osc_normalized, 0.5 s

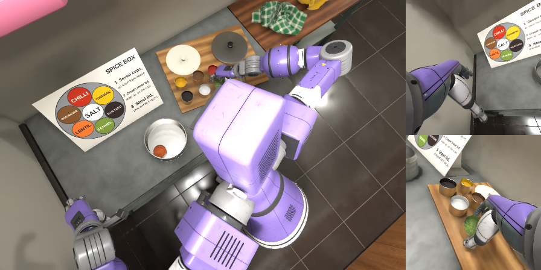R 348 -375 50, -1 16 -99, 100 6 0, 42, tips 15 8 124, 15 86 125, 6 44 74, -10 41 66. L 391 317 325, 0 0 -100, -100 0 0, 96, tips 15 12 123, 21 -106 124, 4 -106 125, -13 -107 122. Base. Camera 180 131 1060, 9 -24 -97, -84 -54 5

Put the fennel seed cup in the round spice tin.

[0.000, 0.000, 0.000, 0.000, 0.000, 0.000, 0.58, 0.001, 0.063, -0.003, 0.000, -0.080, -0.003, 0.000, 0.000, -0.016, 0.000, 0.000, -0.016, 0.000, 0.000, 0.000, 0.000, 0.000, 0.000, -1.00, 0.000, 0.000, 0.000, 0.000, 0.000, 0.000, 0.000, 0.000, 0.000, 0.000, 0.000, 0.000, 0.000, 0.000, 0.000]
